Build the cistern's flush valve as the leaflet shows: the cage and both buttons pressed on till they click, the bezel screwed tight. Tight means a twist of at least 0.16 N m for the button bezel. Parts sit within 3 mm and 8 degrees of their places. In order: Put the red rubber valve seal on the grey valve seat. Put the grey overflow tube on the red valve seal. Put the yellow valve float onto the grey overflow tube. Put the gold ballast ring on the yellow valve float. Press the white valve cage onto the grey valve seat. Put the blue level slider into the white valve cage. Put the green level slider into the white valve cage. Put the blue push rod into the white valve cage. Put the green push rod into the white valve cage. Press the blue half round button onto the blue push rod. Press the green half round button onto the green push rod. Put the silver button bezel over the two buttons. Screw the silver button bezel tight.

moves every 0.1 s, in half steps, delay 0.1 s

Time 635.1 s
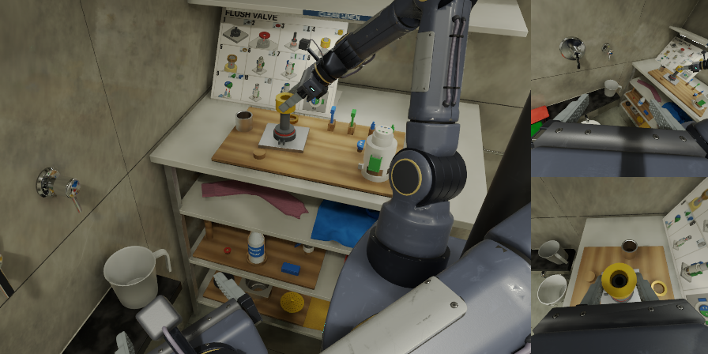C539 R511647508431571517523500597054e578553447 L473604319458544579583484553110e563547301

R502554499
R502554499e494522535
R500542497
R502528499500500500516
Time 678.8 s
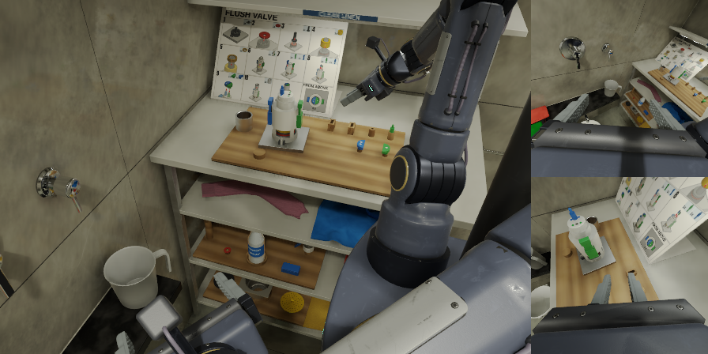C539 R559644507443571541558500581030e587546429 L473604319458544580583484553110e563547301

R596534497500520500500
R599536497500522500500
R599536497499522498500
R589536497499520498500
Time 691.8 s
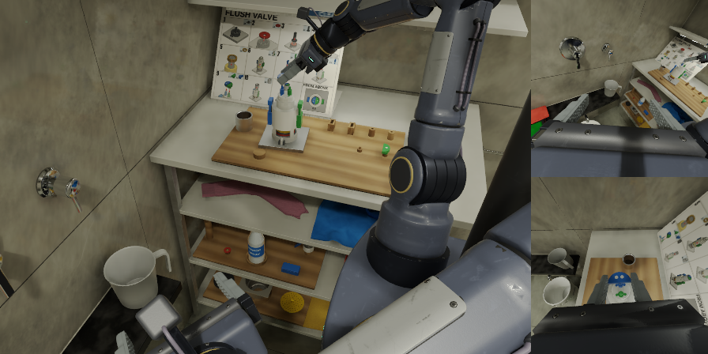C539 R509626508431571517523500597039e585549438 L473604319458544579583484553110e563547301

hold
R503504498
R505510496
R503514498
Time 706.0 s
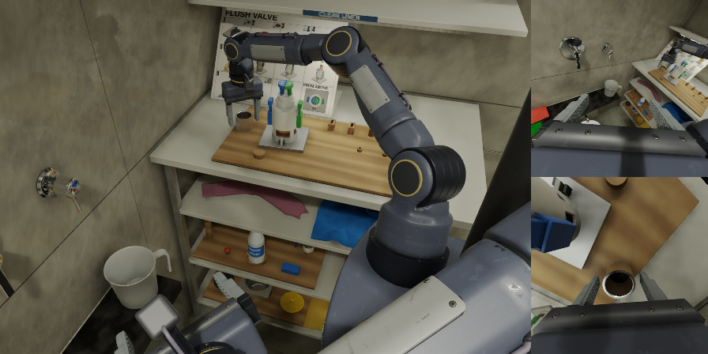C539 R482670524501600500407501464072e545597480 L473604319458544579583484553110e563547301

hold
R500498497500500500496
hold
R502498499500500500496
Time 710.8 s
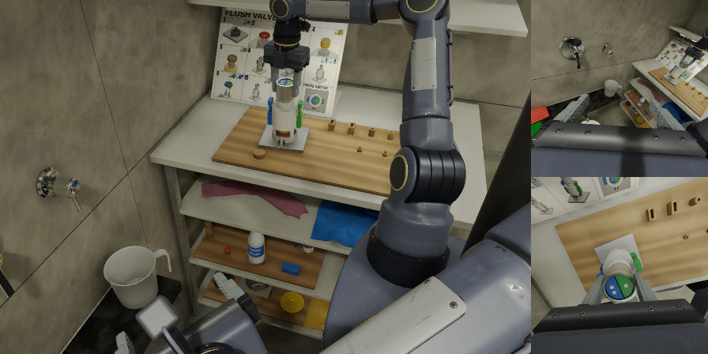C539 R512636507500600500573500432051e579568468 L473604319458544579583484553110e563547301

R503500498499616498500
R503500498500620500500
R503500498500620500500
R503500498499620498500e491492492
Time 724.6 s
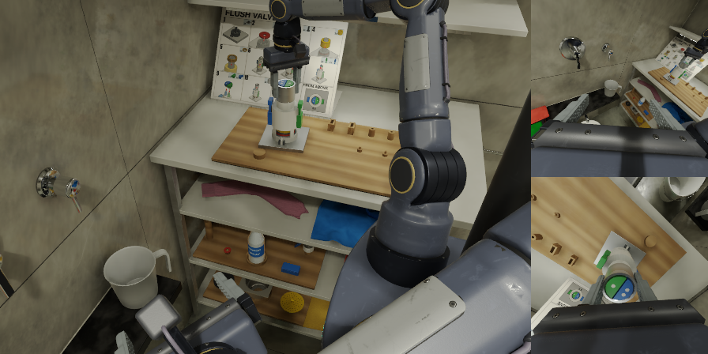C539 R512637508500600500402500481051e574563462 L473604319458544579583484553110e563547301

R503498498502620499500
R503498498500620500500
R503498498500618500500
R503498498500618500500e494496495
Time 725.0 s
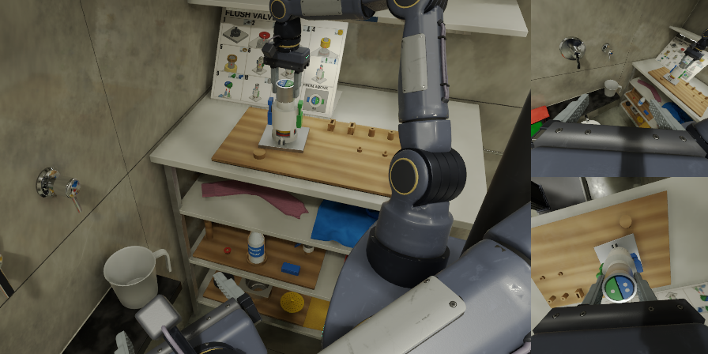C539 R512637508500600500423500564051e571561459 L473604319458544579583484553110e563547301

R502498499500618500500
R502498499500610500500
R502498499500570500500
R502498499500528500500
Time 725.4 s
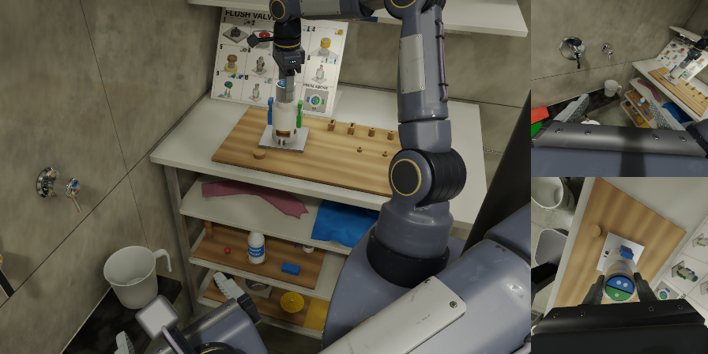C539 R512637507500600500493500600051e570560458 L473604319458544579583484553110e563547301

hold
hold
R502498499500498500515
R502498499500498500510
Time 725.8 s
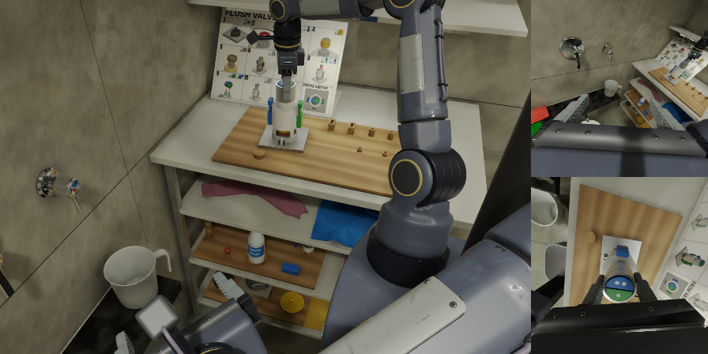C539 R512637507500600500498500600051e570560458 L473604319458544579583484553110e563547301

hold
hold
hold
hold
R500498497500492500500
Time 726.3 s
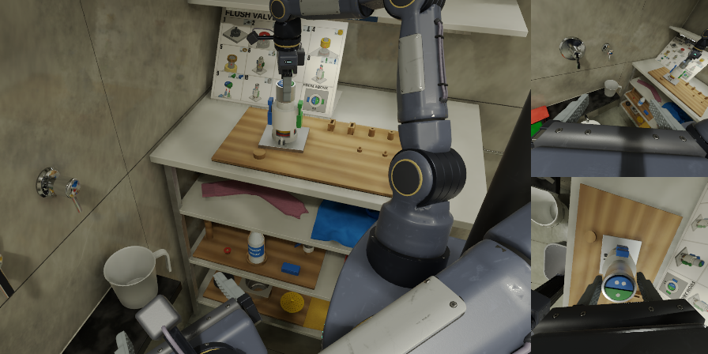C539 R512637508500600500498500600061e570560458 L473604319458544579583484553110e563547301

R500498497500452500500
R502498499500408500500
R502500499500386500500e511508511
R502500499500382500500
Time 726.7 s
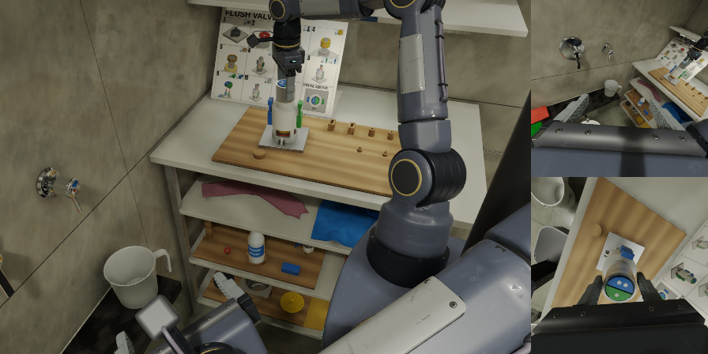C539 R512637507500600500453500589061e571561459 L473604319458544579583484553110e563547301

R503498498500384500500
R503498498500380500500
R502498499500380500500e510510513
R502498499499380498500
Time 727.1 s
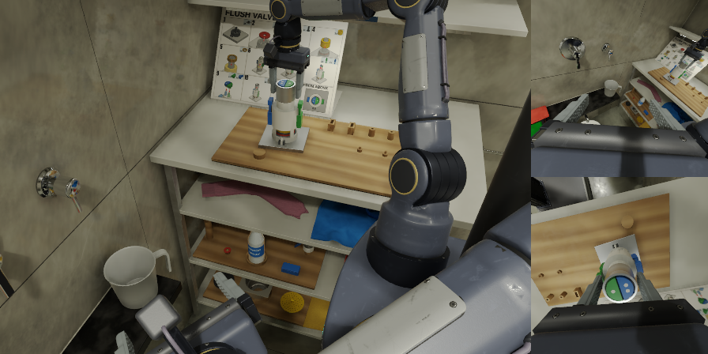C539 R513637507500600500402500521061e573562461 L473604319458544579583484553110e563547301

R502498499500382500500
R500498497500382500500
R502498499500382500500e511512514
R502500499500382500500
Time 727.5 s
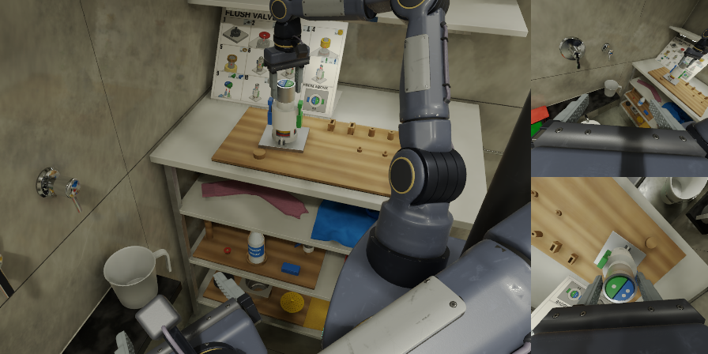C539 R512637507500600500422500438061e575564463 L473604319458544579583484553110e563547301

R502500499500382500500
R500498497500382500500
R500498497500380500500e512514516
R502498499500380500500
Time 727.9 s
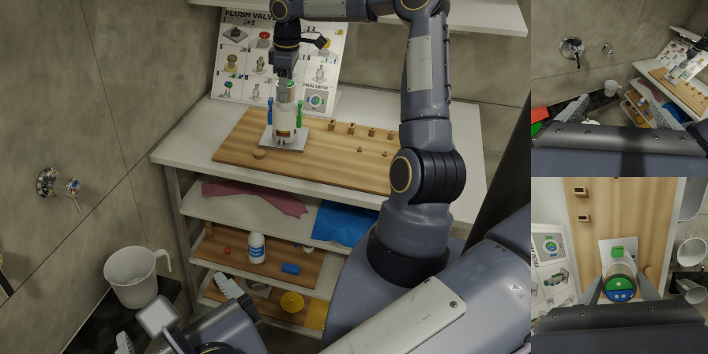C539 R512637507500600500498500400061e578566466 L473604319458544579583484553110e563547301

R502498499500380500500
R502498499500384500500
R500498497500380500500e511518517
R502498499500382500500
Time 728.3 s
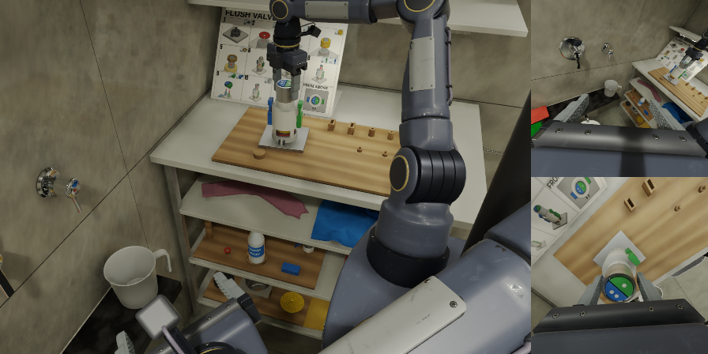C539 R512637507500600500576500435061e580569469 L473604319458544579583484553110e563547301

R502500499500382500500
R500498497500390500496
R500498497500430500500
hold
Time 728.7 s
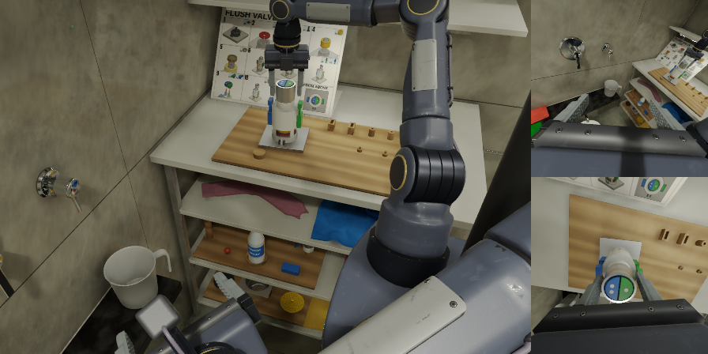C539 R512637507501600500599499512060e581572471 L473604319458544579583484553110e563547301

R502498499500498500496
hold
R500500497500500500496
hold
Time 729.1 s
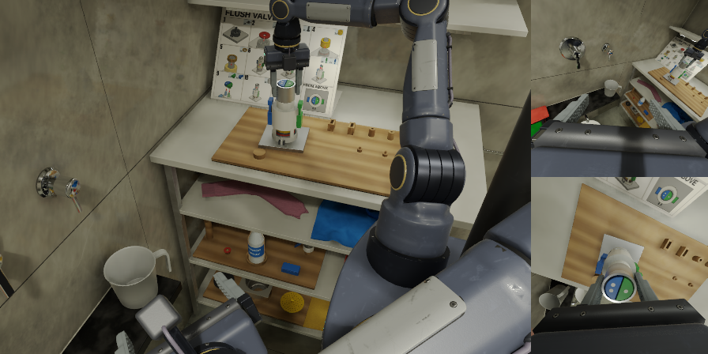C539 R512637507500600500599500515051e581572471 L473604319458544579583484553110e563547301

R502498499500500500496
R502498499500508500500e502504503
R502500499500548500500e500496497
R502500499500592500500
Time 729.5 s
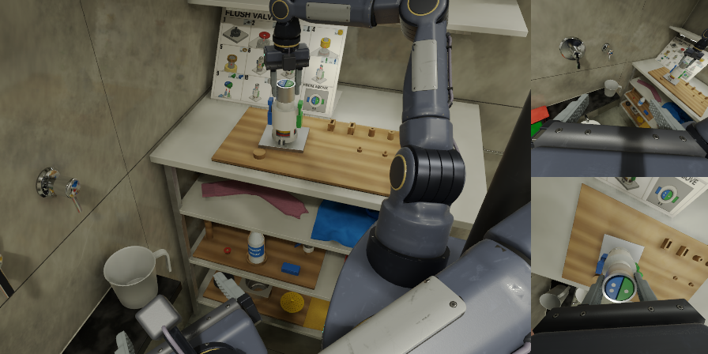C539 R512637507500600500600500509051e581572471 L473604319458544579583484553110e563547301

R502500499502612499500
R502500499502616499500e492486486
R502500499500618500500
R502500499500620500500
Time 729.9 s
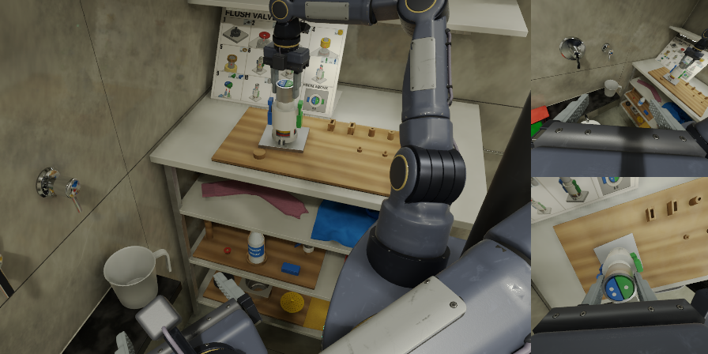C539 R512637507500600500574500433051e579569468 L473604319458544579583484553110e563547301

R503500498502620499500
R503498498502620499500e492488486
R503498498500616500500
R503498498500620500500
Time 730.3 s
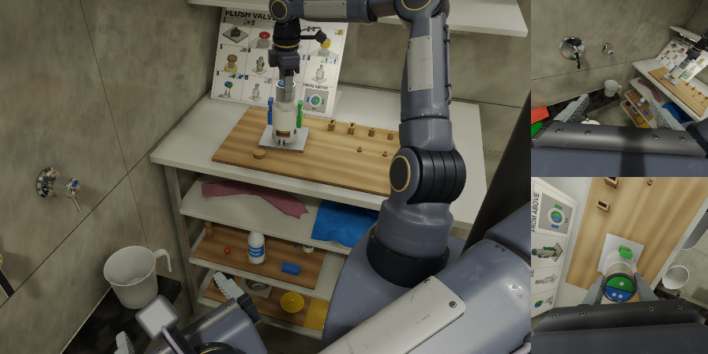C539 R512637507500600500495500400051e577566465 L473604319458544579583484553110e563547301

R503498498502618499500
R503498498502620499500
R503498498500620500500e494492492
R503498498500620500500
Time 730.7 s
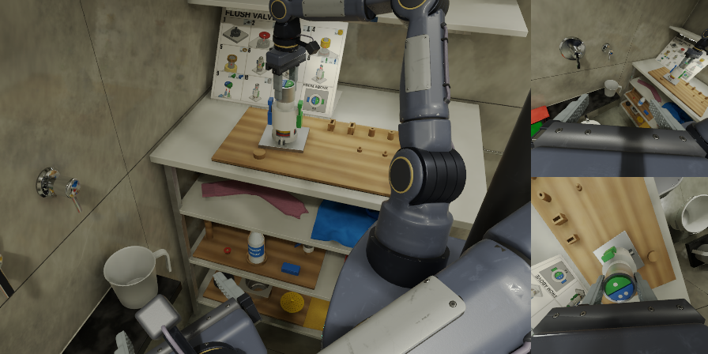C539 R512637507500600500419500441051e575563463 L473604319458544579583484553110e563547301

R503498498502618499500
R503498498502618499500
R503498498500618500500
R503498498500616500500e492496493
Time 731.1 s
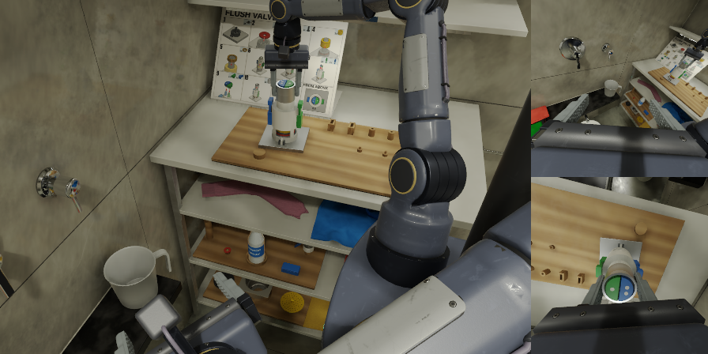C539 R512637507500600500403500525051e572561460 L473604319458544579583484553110e563547301

R503498498502618499500
R503498498500620500500
R502498499500618500500
R502498499500610500500
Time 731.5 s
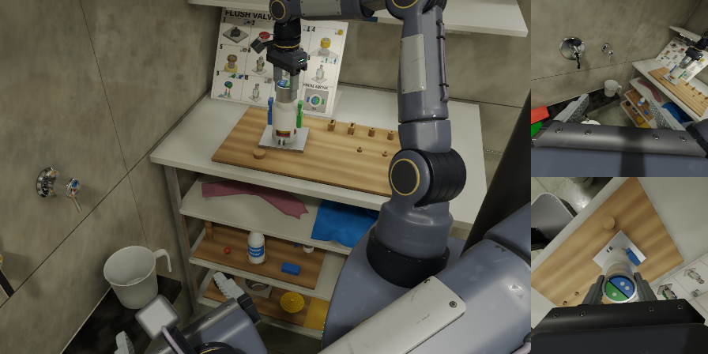C539 R512637507500600500457500590051e570560458 L473604319458544579583484553110e563547301

R502498499500574500500
hold
hold
hold
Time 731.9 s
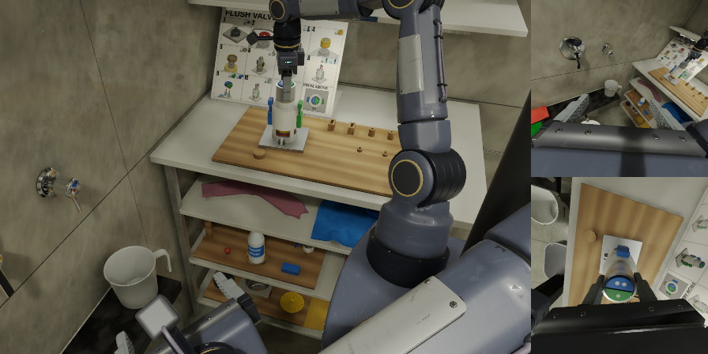C539 R512637507500600500497500600051e569560457 L473604319458544579583484553110e563547301

R502498499500504500524
hold
hold
hold
hold
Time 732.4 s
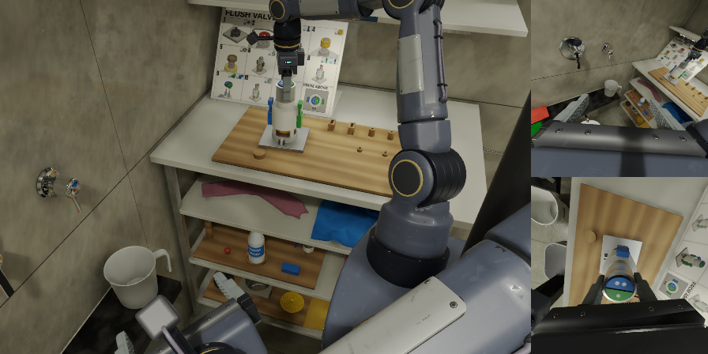C539 R512637507500600500498500600053e569560457 L473604319458544579583484553110e563547301

hold
hold
hold
R502482499
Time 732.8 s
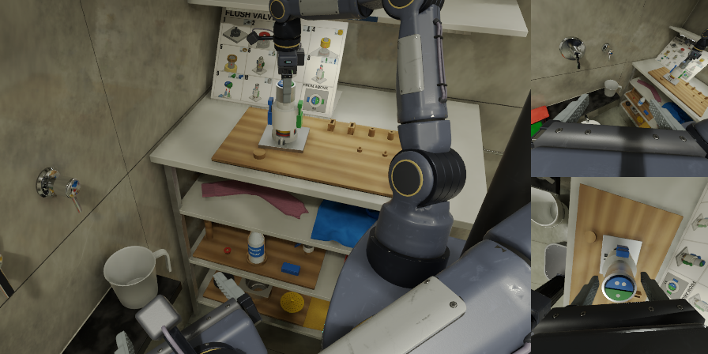C539 R512637508500600500498500600075e569560457 L473604319458544579583484553110e563547301

R502452499
R508438484501500507500
R516444462500502523500
R524460446500506533500
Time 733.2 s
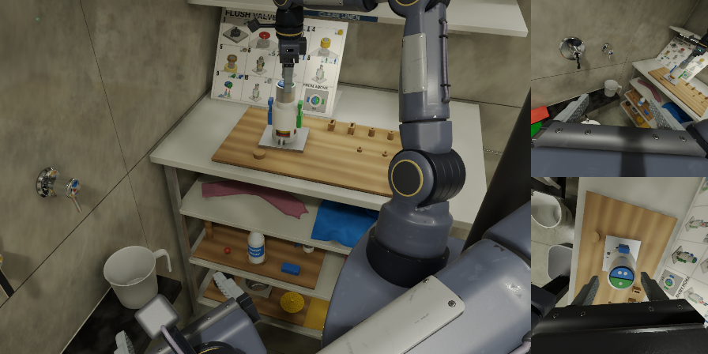C539 R514627504493600500499500600075e575555451 L473604319458544579583484553110e563547301

R529474440501506537500
R528484438501506540500
R528484438501506540500
R527484444500504536500
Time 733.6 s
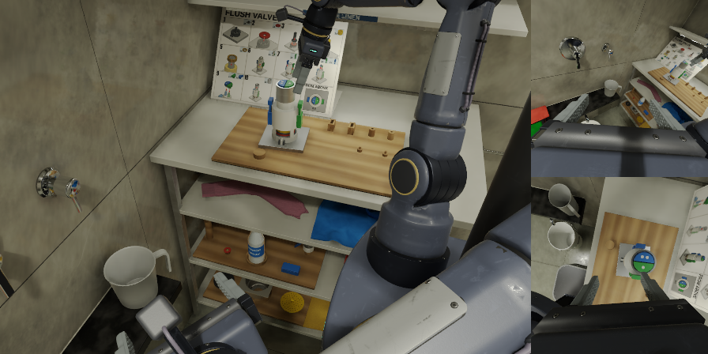C539 R520623491465594502504500600075e588547431 L473604319458544579583484553110e563547301

R522486453500504530500
R516492468502504522500e514490443
R508496484
hold
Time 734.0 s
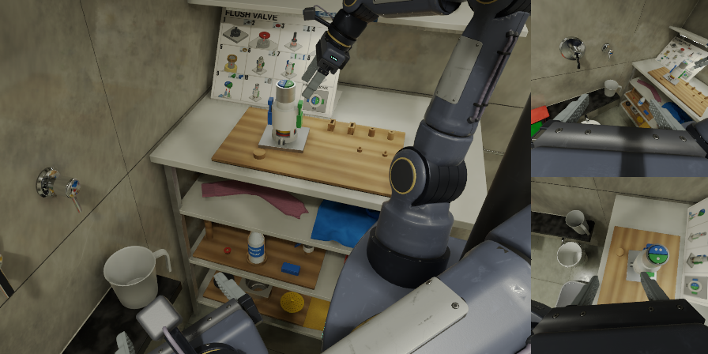C539 R523621484450587504507499600075e592545419 L473604319458544580583484553110e563547301

hold
hold
hold
hold
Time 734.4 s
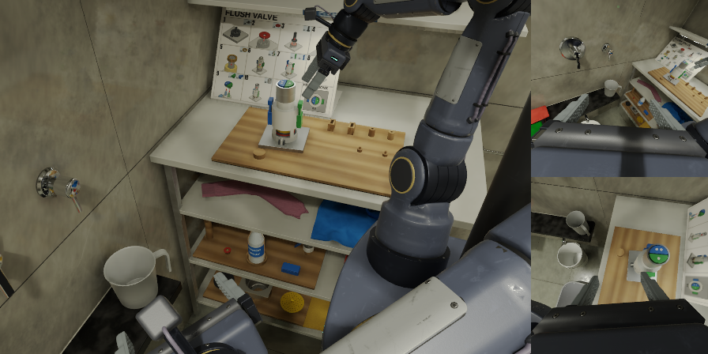C539 R523621484450587503506500600075e592545419 L473604319458544580583484553110e563547301

hold
hold
hold
R502500499
